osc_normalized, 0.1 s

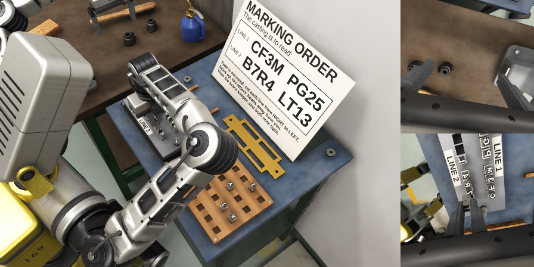R 368 -6 101, -1 -1 -100, 97 -24 -1, 12. L 518 323 164, 0 0 -100, -97 23 0, 110. Base. Camera 52 -487 912, 38 37 -85, 67 -74 -2

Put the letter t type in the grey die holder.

[0.039, 0.120, 0.003, 0.000, 0.000, 0.000, 1.00, 0.000, 0.000, 0.000, 0.000, 0.000, 0.000, -1.00, 0.000, 0.000, 0.000]
